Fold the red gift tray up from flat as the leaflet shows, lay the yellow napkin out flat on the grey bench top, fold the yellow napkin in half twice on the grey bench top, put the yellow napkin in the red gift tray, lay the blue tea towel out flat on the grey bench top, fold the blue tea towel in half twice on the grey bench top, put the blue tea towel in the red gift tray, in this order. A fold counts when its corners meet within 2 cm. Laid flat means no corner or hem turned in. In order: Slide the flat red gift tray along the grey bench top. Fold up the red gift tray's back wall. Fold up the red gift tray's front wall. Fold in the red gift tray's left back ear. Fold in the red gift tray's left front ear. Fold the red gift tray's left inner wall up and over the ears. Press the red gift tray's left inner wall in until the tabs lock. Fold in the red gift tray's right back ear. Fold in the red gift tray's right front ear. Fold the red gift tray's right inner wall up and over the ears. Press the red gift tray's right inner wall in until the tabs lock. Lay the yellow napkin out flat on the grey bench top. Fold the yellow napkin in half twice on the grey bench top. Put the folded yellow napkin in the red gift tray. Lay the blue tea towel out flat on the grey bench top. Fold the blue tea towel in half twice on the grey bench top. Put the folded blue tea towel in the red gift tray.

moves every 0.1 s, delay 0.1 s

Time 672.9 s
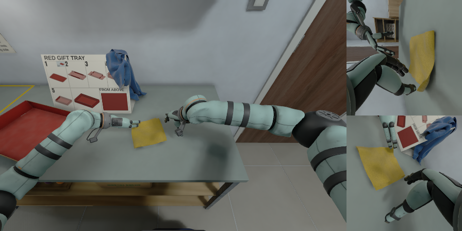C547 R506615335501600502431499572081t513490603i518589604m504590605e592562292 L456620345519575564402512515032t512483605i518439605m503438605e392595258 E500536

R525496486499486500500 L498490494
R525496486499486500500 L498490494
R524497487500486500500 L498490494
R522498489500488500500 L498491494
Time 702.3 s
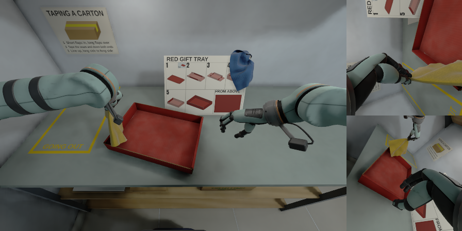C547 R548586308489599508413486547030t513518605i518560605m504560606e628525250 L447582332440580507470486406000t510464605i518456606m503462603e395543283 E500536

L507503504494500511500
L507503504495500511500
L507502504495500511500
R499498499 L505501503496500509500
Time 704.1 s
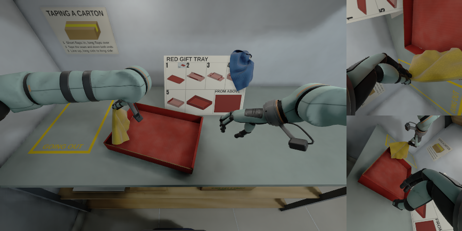C547 R548586308489599508413486547030t513518605i518560605m504560606e628525250 L452585336421561497477465409000t510464605i519456606m503462603e410540292 E500536

L506503501
L509506502
L511508503
L512508503
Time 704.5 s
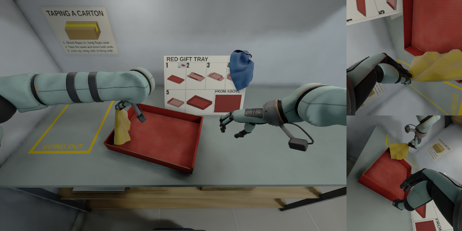C547 R548586308489599508413486547030t513518605i518560605m504560606e628525250 L455587337421561497477465409000t510464605i519456606m503462603e414542294 E500536

L513507503e513512506
L513505503
L513505503
L514505503
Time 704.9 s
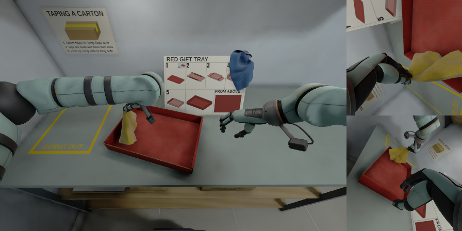C547 R548586308489599508413486547030t513518605i518560605m504560606e628525250 L461591339421561497477465409000t510464605i519456606m503462603e420545297 E500536

L514505503
L514505503
L513505503
L512506503
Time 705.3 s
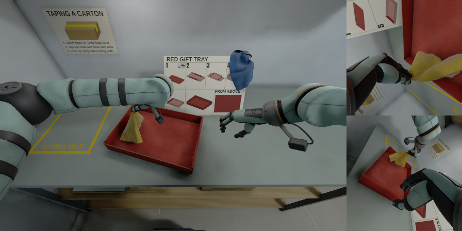C547 R548586308489599508413486547030t513518605i518560605m504560606e628525250 L467594341420561497477465409000t510464605i519456606m503462603e427548299 E500536

L512508503
L512508503
L511507503
L511507502
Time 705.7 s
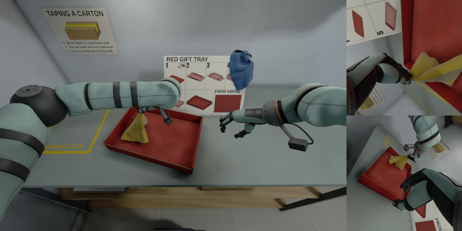C547 R548586308489599508413486547030t513518605i518560605m504560606e628525250 L472597343420561497477465409000t510464605i519456606m503462603e431550299 E500536

L511508502
L511509502
L511509502
L509507502
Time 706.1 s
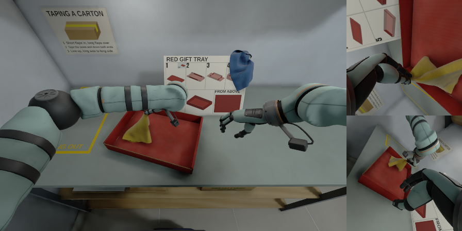C547 R548586308489599508413486547030t513518605i518560605m504560606e627525250 L478601344420561497477465409000t510464605i519456606m503462603e437553300 E500536

L506504501
L502501500
hold
hold
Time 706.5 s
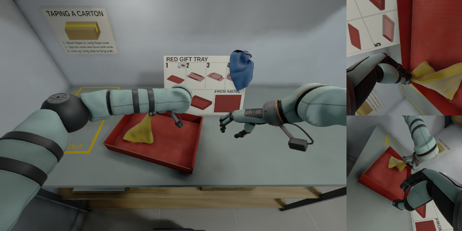C547 R548586308489599508413486547030t513518605i518560605m504560606e627525250 L481604345421561497477465409000t510464605i519456606m503462603e440555300 E500536

hold
hold
L496493497501500498500
L492487496502500496500
L488481495503500494500
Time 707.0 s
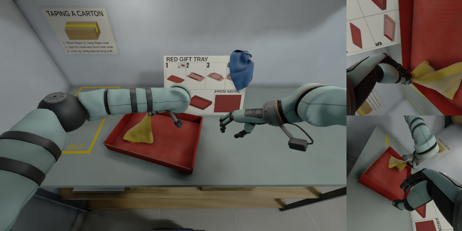C547 R548586308489599508413486547030t513518605i518560605m504560606e627525250 L480603345422562498476467409000t510464605i519456606m503462603e439555300 E500536

L486477494504500493500
L483477493504500492500e472493496
L481478493504500492500
L480480493504499493500
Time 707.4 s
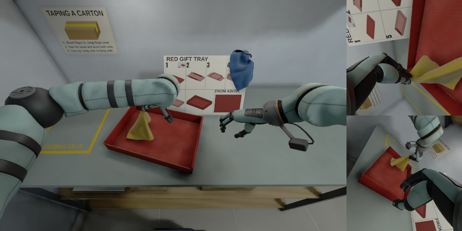C547 R548586308489599508413486547030t513518605i518560605m504560606e628525250 L474594343429571502472475407000t510464605i519456606m503462603e428550299 E500536

L479480492504499493500
L478481490503500493500
L478482490503500494500
L478483491503499494500
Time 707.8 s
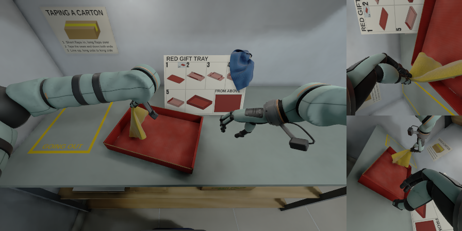C547 R548586308489599508413486547030t513518605i518560605m504560606e628525250 L464585339439579507469485406000t510464605i518456606m503462603e411545293 E500536

L479484492503499494500
L483486492503500495500
L488489493502500497500
L494493496
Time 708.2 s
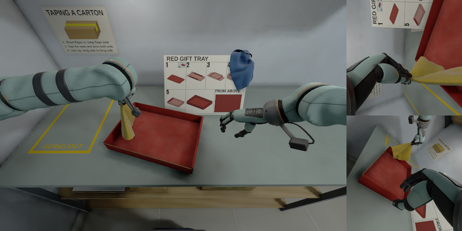C547 R548586308489599508413486547030t513518605i518560605m504560606e628525250 L457579336445583511469491405000t510464605i518456606m503462603e402543288 E500536

L498497498500499499500
hold
hold
hold
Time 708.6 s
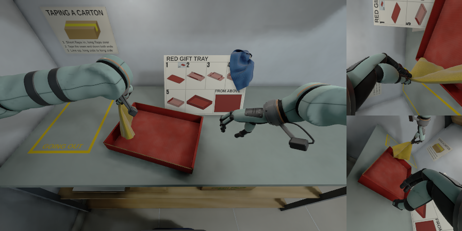C547 R548586308489599508413486547030t513518605i518560605m504560606e628525250 L457579336445583510469492405000t510464605i518456606m503462603e401543287 E500536

hold
hold
hold
hold
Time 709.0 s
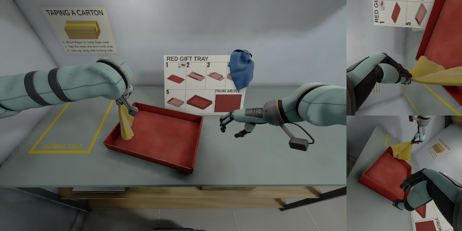C547 R548586308489599508413486547030t513518605i518560605m504560606e628525250 L457579336445583510469492405000t510464605i518456606m503462603e401543287 E500536

hold
hold
hold
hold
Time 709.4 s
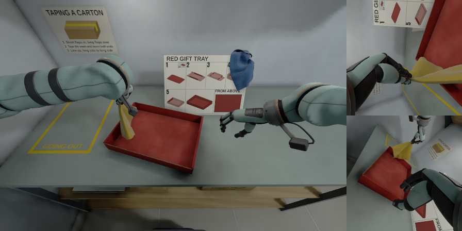C547 R548586308489599508413486547030t513518605i518560605m504560606e628525250 L457579336445583510469491405000t510464605i518456606m503462603e401543287 E500536

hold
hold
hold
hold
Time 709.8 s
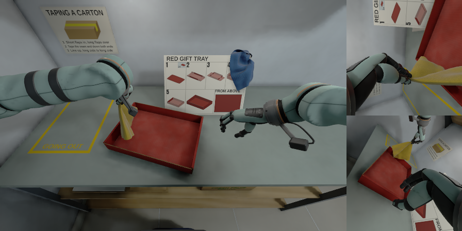C547 R548586308489599508413486547030t513518605i518560605m504560606e628525250 L457579336445583510469491405000t510464605i518456606m503462603e401543287 E500536

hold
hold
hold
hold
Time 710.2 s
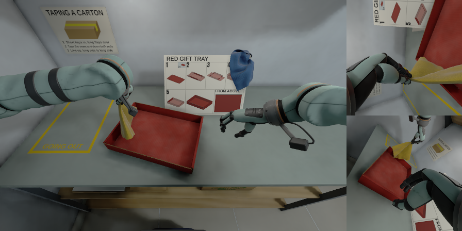C547 R548586308489599508413486547030t513518605i518560605m504560606e628525250 L457579336445583510469491405000t510464605i518456606m503462603e401543287 E500536

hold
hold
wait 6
L499500499500498500500
L498501498501494500500
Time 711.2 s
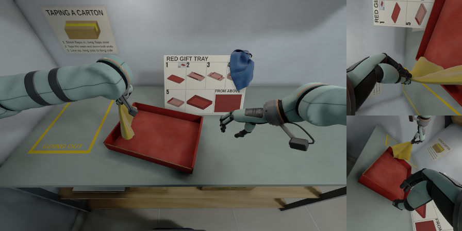C547 R548586308489599508413486547030t513518605i518560605m504560606e628525250 L457579336445583509471491405000t510464605i518456606m503462603e401543287 E500536

L497503498502491500500
L496505498502489499500
L496506497502488499500
L498506498502488499500
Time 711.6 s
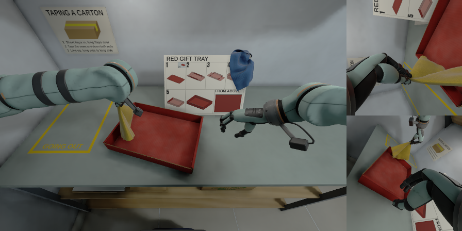C547 R548586308489599508413486547030t513518605i518560605m504560606e628525250 L455581336445583504484494402000t510464605i518456606m503462603e403542288 E500536

L500506499502490500500
L503507499501492500500
L507508501
L509509502e510511507
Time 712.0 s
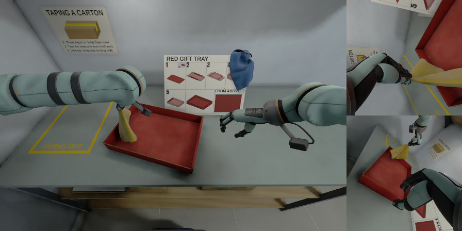C547 R548586308489599508413486547030t513518605i518560605m504560606e628525250 L457586336445584498498496400000t510464605i518456606m503462603e408541291 E500536

L510510503
L511510504
L512509504500500501500
L512510503
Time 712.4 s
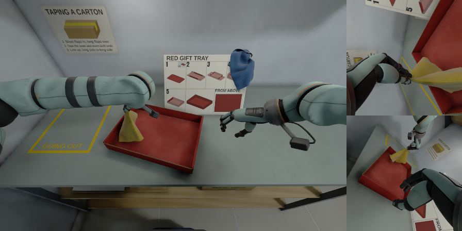C547 R548586307489599508413486547030t513518605i518560605m504560606e628525249 L461590337445583497498496400000t510464605i518456606m503462603e411544293 E500536

L512510503500500501500
L512509503
L511510503500500501500
L510511503
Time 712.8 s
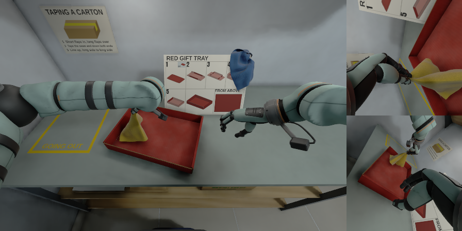C547 R548586307489599508413486547030t513518605i518560605m504560606e628525249 L467595340443582497499495400000t510464605i518456606m503462603e419547296 E500536

L511510503500501501500
L511510503500501501500
L511510503500500501500
L511509504500500501500
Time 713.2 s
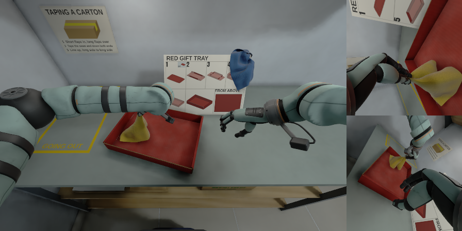C547 R548586307489599508413486547030t513518605i518560605m504560606e628525249 L471600341442581496498494400000t510464605i518456606m503462603e424550298 E500536

L511510504
L511510503500500501500
L508508502
L504505501
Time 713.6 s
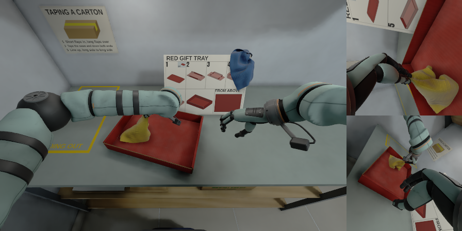C547 R548586307489599508413486547030t513518605i518560605m504560606e628525249 L477605343440580496499494400000t510464605i518456606m503462603e430554299 E500536

hold
L500499499
hold
hold
L500494498500501499500
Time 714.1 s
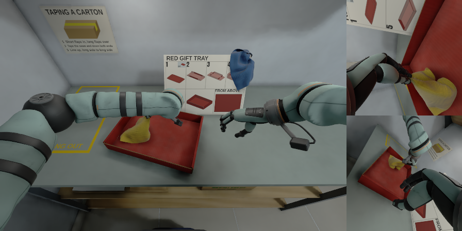C547 R548586307489599508413486547030t513518605i518560605m504560606e628525249 L478606344440580496499494400000t510464605i518456606m503462603e432555299 E500536

L501488498501502498500
L501482499502502497500
L502477500502503496500
L504475500502503496500e496494499
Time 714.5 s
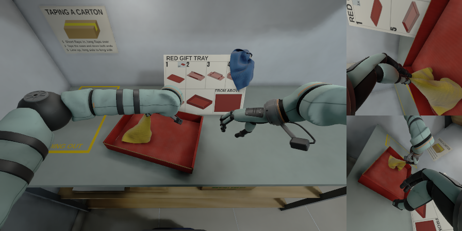C547 R548586307489599508413486547030t513518605i518560605m504560606e628525249 L479601344443582499495496400000t510464605i518456606m503462603e430552299 E500536

L504475501502503496500
L506476502502503496500
L508478502501503497500
L509479504500503498500
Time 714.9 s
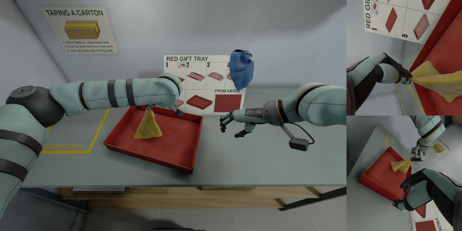C547 R548586308489599508413486547030t513518605i518560605m504560606e628525250 L481592345448585504491499400000t510464605i518456606m503462603e429549299 E500536

L510479506500503498500
L511480505500503499500
L511481505500502499500
L510485504500502499500
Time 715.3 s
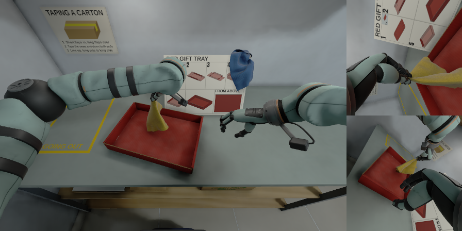C547 R548586307489599508413486547030t513518605i518560605m504560606e628525250 L486583348450586506486499401000t510464605i518456606m503462603e432545299 E500536

L507488502501502499500
L503493500501501499500
L500497499
hold
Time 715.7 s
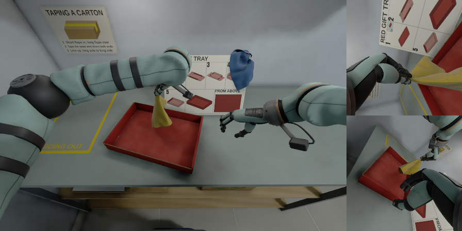C547 R548586307489599508413486547030t513518605i518560605m504560606e627525250 L490579349451587507484499401000t510464605i518456606m503462603e435544300 E500536

hold
hold
hold
hold
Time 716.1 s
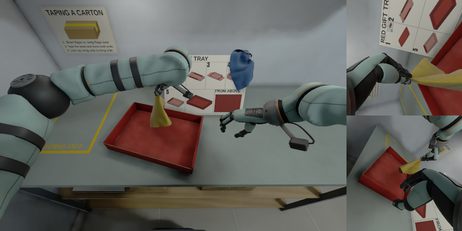C547 R548586307489599508413486547030t513518605i518560605m504560606e628525250 L490579350451587507484499401000t510464605i518456606m503462603e435544300 E500536

hold
hold
hold
L498498498
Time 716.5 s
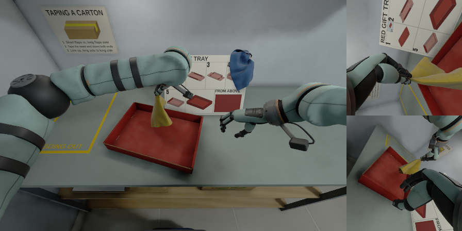C547 R548586307489599508413486547030t513518605i518560605m504560606e628525250 L490579350451587507484499401000t510464605i518456606m503462603e435544300 E500536

hold
hold
L499499499
hold
